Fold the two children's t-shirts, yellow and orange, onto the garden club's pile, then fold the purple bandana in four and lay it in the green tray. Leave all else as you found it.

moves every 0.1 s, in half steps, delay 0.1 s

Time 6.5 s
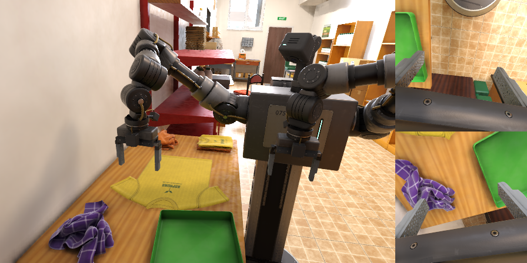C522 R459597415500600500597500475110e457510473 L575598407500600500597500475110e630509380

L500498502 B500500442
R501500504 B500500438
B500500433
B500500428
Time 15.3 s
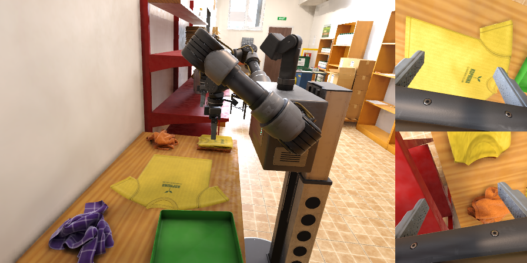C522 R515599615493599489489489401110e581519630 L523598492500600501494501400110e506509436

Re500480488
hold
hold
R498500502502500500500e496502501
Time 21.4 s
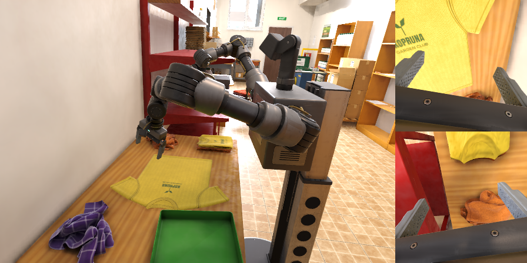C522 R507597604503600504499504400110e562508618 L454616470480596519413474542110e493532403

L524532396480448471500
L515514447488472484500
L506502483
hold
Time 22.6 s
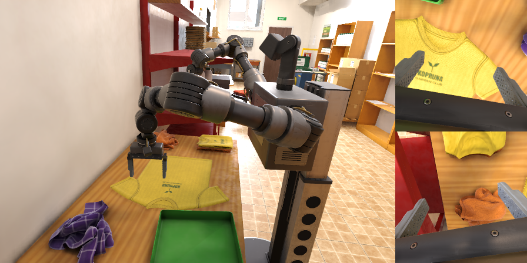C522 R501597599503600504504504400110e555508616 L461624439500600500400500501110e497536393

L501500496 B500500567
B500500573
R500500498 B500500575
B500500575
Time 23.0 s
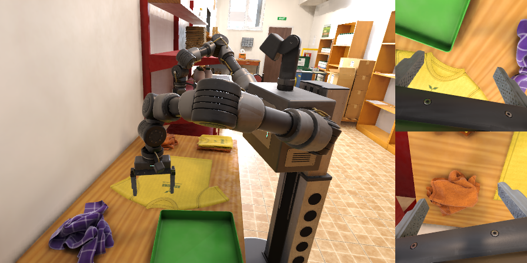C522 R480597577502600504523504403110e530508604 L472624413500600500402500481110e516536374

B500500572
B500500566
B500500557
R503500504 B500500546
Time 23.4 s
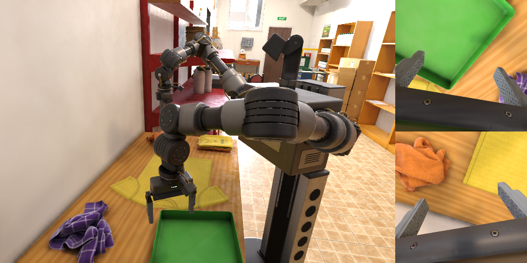C522 R462597549501600505543504410110e505508586 L489624386500600500408500461110e541536359

B500500534
R501500504 L498500502 B500500520
R501500504
R501500504 L499500504
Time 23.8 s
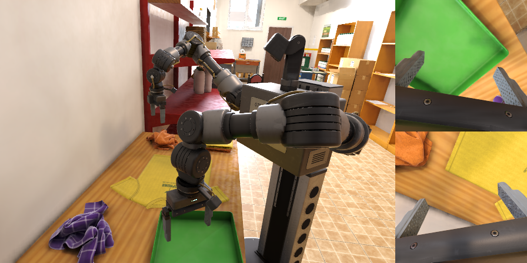C522 R456597534501600505552504415110e494508575 L500624375500600500413500451110e554536353

hold
hold
hold
L500500498
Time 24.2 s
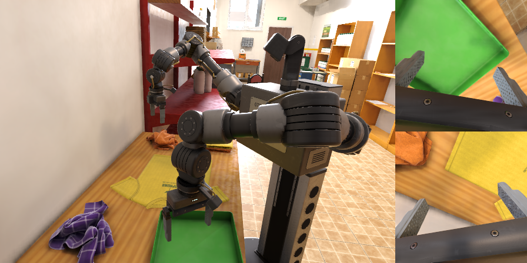C522 R456597534501600505552504415110e494508575 L500624375500600500413500451110e554536353

hold
hold
hold
hold
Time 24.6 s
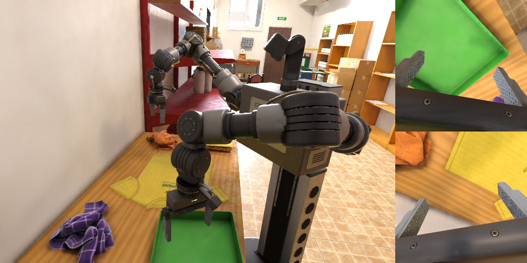C522 R456597534501600505552504415110e495508575 L500624375500600500413500451110e554536353

hold
hold
R501500504498500500500
R499500508496500501500
R500502512492498501500
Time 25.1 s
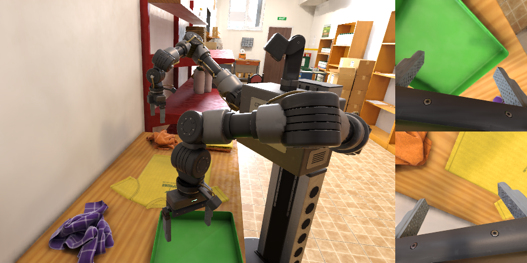C522 R456597534501600504552503415110e495508576 L500624375500600500413500451110e554536353

R500502516490498501500
R501504520488496502500
R501506522486496502500
R503510520482494502500
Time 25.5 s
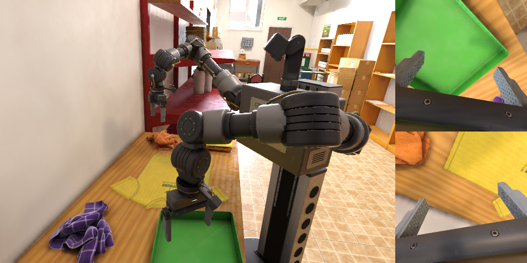C522 R456598538500600497554498416110e497512583 L500624375500600500413500451110e554536353

R503516520480494503500e525546561
R504520516476492503500e525554561
R505524509474488504500
R506528499473486506500
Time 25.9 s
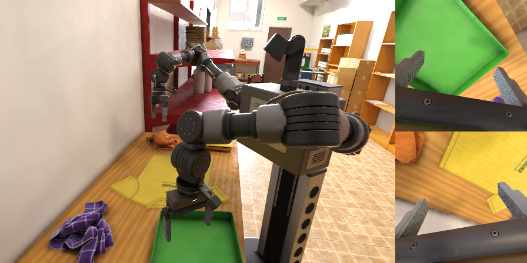C522 R456601541498598482558487420110e502521594 L500624375500600500413500451110e554536353

R507534489471482506500
R507538475467478509500
R506540459465474509500
R506540441463472511500e496624529
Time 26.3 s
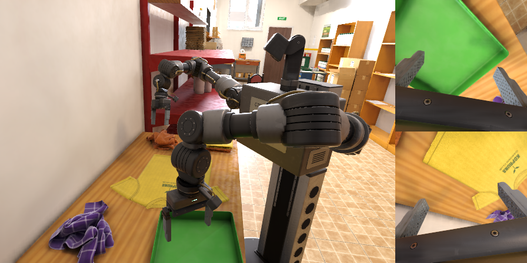C522 R458608538498592462569474432110e505538606 L500624375500600500413500451110e554536353

R507536422461468513500e488626514
R508530402460464516500e477630497
R510522382460460518500e462632475
R514516367460456520500e449628455
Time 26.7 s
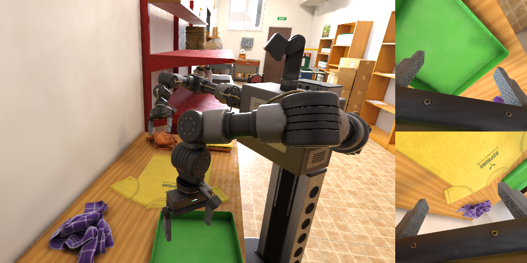C522 R459615522501579439584467458110e503563609 L500624375500600500413500451110e554536353

R518506356462456519500e440616436
R524504355468458515500e437596422
R530504356475458510500e431572411
R536508366483460506500e428546403
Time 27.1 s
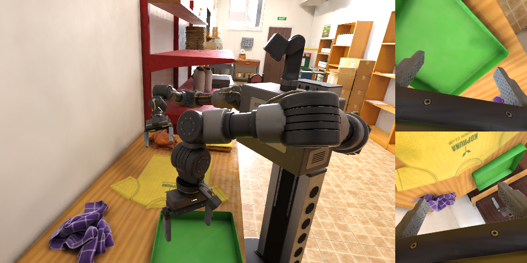C522 R463616495514563424595471493110e492586598 L500624375500600500413500451110e554536353

R539512377492464501500e430524401
R541516389500468500500e431506397
R542520399508468501500e433488394
R540520410513468504500e436472392
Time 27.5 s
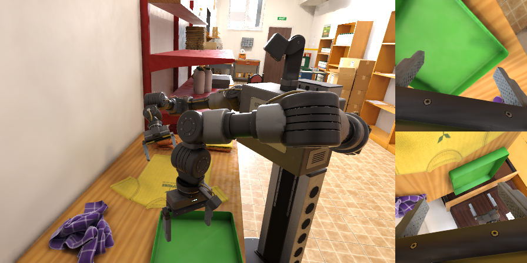C522 R471619471532560427594472518110e477592578 L500624375500600500413500451110e554536353

R537520420517468508500e443458393
R533520431520470511500e449446394
R524518444522472515500e458434401
R516518457525474519500e464424402
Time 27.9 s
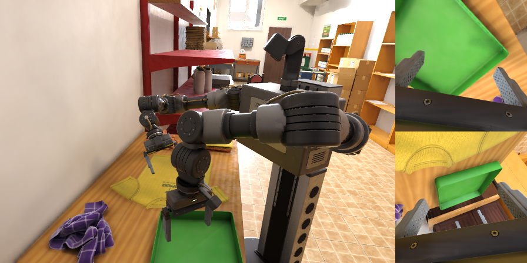C522 R478623456542570442590474534110e466585557 L500624375500600500413500451110e554536353

R506516469527476520500e473412407
R495514478528480524500e482412414
R484508488528484526500e491412420
R475504497528486526500e496412430
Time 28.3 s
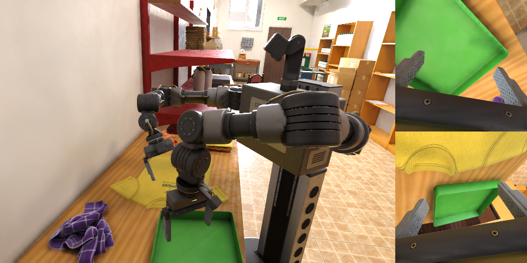C522 R478626450539584463587480544110e461569539 L500624375500600500413500451110e554536353

R466498505526488527500e505412435
R459496510524490529500e510416442
R455490512524494527500e515420445
R456486514522496525500e518426453
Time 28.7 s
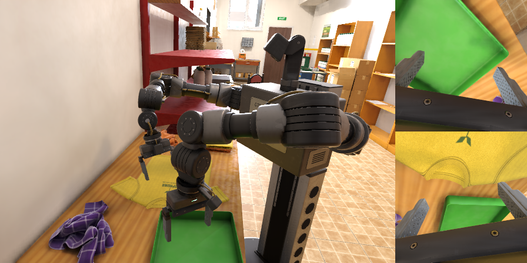C522 R471626451524595481587488548110e461553526 L500624375500600500413500451110e554536353

R456482516519498524500e519434461
R456480518517498524500e518444469
R460478518515498520500e518448473
R466480515512498516500e517458477
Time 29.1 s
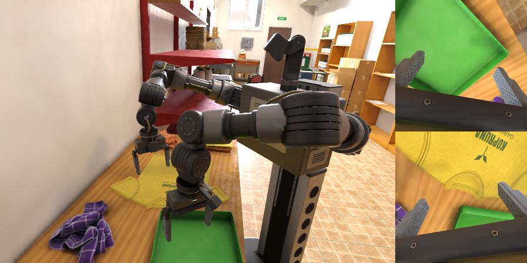C522 R463623454509599494587495549110e464540518 L500624375500600500413500451110e554536353

R471482512510500513500e514466484
R481486507508500511500e510478488
R489492506e507486493
hold
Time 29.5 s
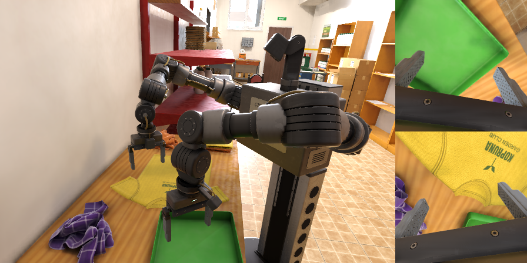C522 R458620456501600500587500549110e467533514 L500624375500600500413500451110e554536353

hold
R500500500
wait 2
B500500498
B500500491
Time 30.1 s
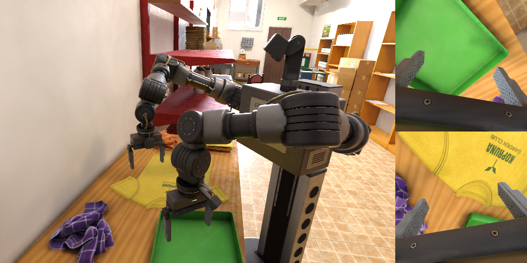C522 R457619456500600500587500549110e468532514 L500624375500600500413500451110e554536353

B500500478
B500500465
R499500506 L497500505 B500500453
R499500506500502500500 B500500443
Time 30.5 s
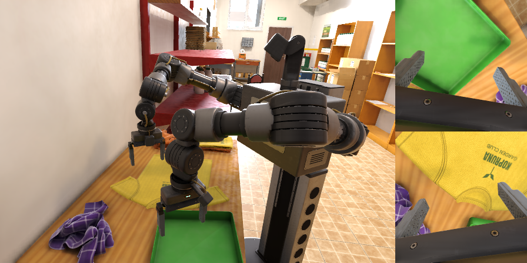C522 R456619464500600500590500544110e470532521 L494624381500600500410500456110e547536356

L499498504 B500500435
B500500428
R500500502 L500498502 B500500424
B500500421
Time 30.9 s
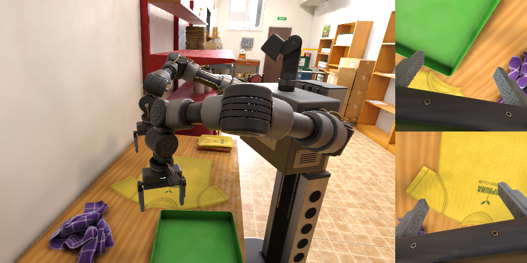C522 R455619492500600500597500526110e479532546 L477624403500600500403500474110e524536369

B500500424
B500500425
B500500431
B500500437
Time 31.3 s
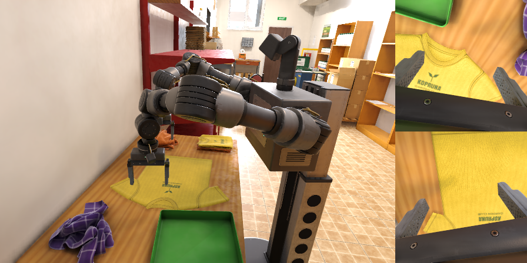C522 R461620526500600500600500503110e497532572 L462624434500600500400500497110e500536390

B500500446
R500500498 B500500458
R499498496 L501500496 B500500470
B500500483
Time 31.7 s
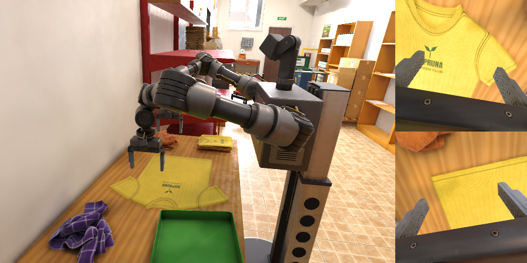C522 R471620548500600500599500486110e514532588 L457624458500600500401500513110e487536408

R499498494
L499500496
hold
hold
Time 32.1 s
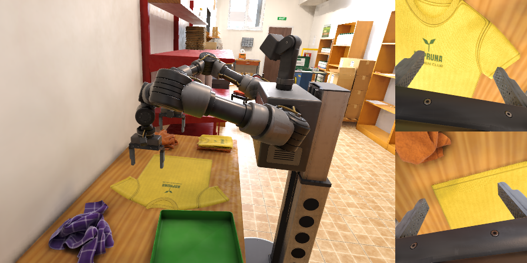C522 R473619551500600500599500483110e517532590 L456624462500600500401500516110e484536411

hold
R498504498500500500493 L499504494500500500493
R495512495500500500476 L498510484500500500476
R490524487500498500500 L496522472500498500500
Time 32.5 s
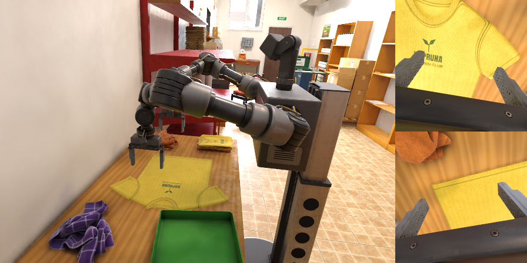C522 R472620551500600500599500483110e516532590 L456624461500600500401500516110e484536410

R488536484500498500461 L495530462500498500460
R483548480500496500500 L493540452500498500471
R483558478500496502475 L493546447500498500471
R485570478 L493556450
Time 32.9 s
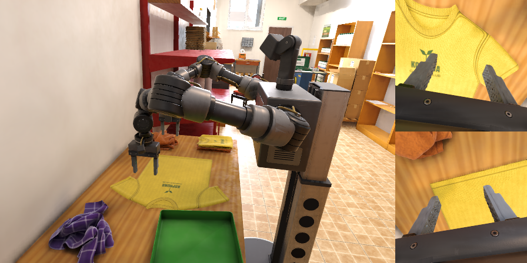C522 R470626548501600500599499485066e513537587 L455630454500600500401500515066e484539405

R487580482500498502495 L496566460500498500494
R490586487500500500500 L498574474
R495584493e484550486 L498574484
R500572498 L499566490
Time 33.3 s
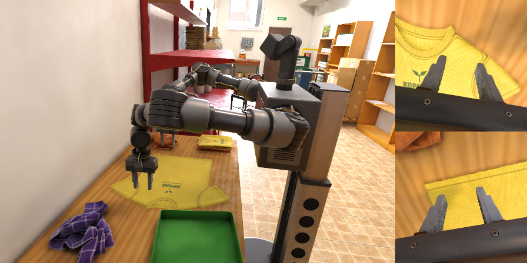C522 R467641544500600500599500486047e508547583 L454642446500600500401500514046e483548399

R502556500 L499552496e495528505
R500536500 L500534498500500502500
R500524500500500500503 L500522500
R500516500 L502516500
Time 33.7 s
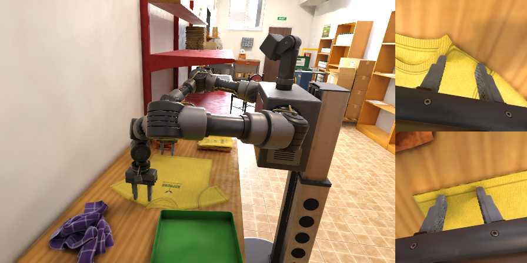C522 R467653544500600500599500486047e507554581 L454653445500600500401500514046e482554399

R500514500 L500516500
R498512500500500502496 L500514500
R498510500 L500510500
R500506500500500500494
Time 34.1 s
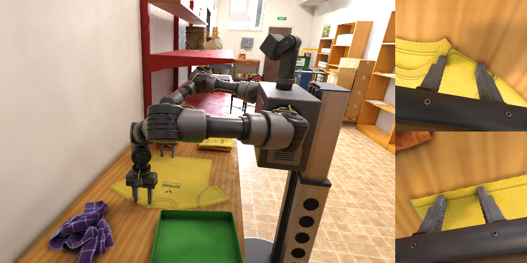C522 R467656544500600500599500486050e506557581 L454656445500600500401500514046e482556400

R500506500500500500490
hold
R498506502500500500509
hold
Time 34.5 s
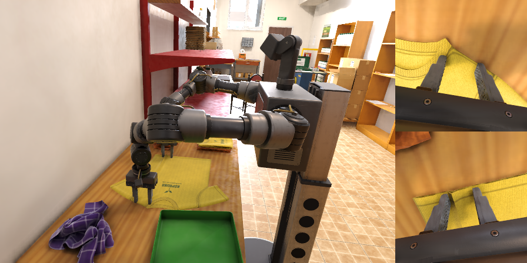C522 R467656544499600500599501486037e506557581 L454656445500600500401500514046e482556400

hold
hold
hold
hold
R500506500500500498490 L500504500500500500490
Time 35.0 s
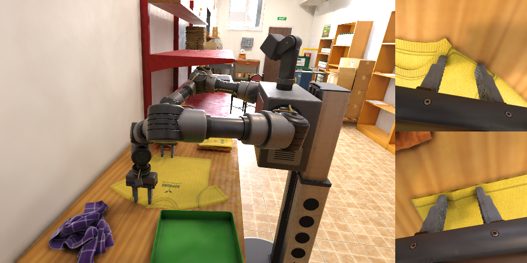C522 R467656544499600500599501486046e506557581 L454656445500600500401500514046e482556400

R500504500500500498490 L500504500500500500490
R500504500500500500490 L498502500500500500490
R500504500500500500495
hold
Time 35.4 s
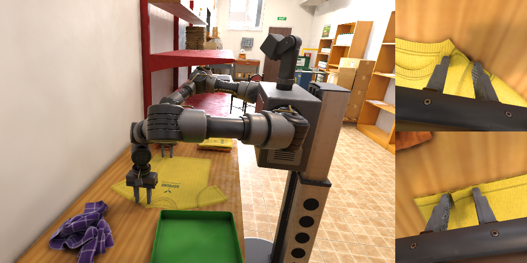C522 R467656544500600500599500486036e506557581 L454656445500600500401500514032e482556400

hold
hold
R500504500500500500492 L500502500500500502492
hold
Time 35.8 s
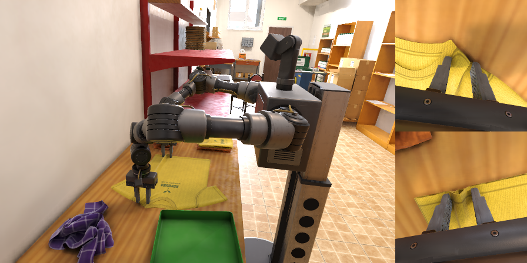C522 R467656544500600500599500486026e506557581 L454656445500600500401500514025e482556400

L498502500500500500503
hold
hold
hold
